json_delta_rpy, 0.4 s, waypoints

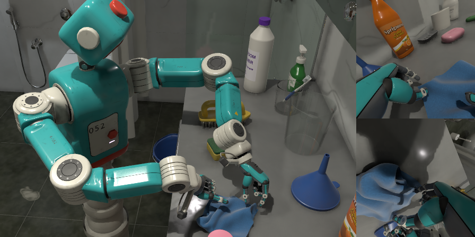R 428 101 28, 65 62 -44, -72 31 -63, 34, tips 10 1 82, 10 61 82, 4 29 49, -7 27 43, -15 26 39. L 486 153 33, 31 -41 -86, -89 -43 -12, 10, tips 10 -17 83, 10 -45 83, 5 -29 49, -6 -27 44, -14 -26 39. Camera 789 -336 654, -62 53 -58, 65 76 1

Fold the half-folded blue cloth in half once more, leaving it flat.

{"right": {"position": {"x": -0.2, "y": -0.1, "z": -1.2}, "rotation": {"roll": -0.2, "pitch": -0.1, "yaw": 0.0}, "grip": 0.59, "index": {"index_x": 2.3, "index_y": 7.0, "index_z": -0.3}, "middle": {"middle_x": 0.0, "middle_y": 0.0, "middle_z": 0.1}, "little": {"little_x": 0.5, "little_y": 0.0, "little_z": -0.6}}, "left": {"position": {"x": -2.1, "y": -2.1, "z": -8.8}, "grip": 0.00, "thumb": {"thumb_x": -0.5, "thumb_y": -6.8, "thumb_z": -1.0}, "index": {"index_x": 0.5, "index_y": 6.9, "index_z": -0.1}, "middle": {"middle_x": 0.0, "middle_y": 0.3, "middle_z": -0.5}, "ring": {"ring_x": 0.0, "ring_y": 0.2, "ring_z": -0.4}, "little": {"little_x": 0.2, "little_y": 0.0, "little_z": 0.0}}}
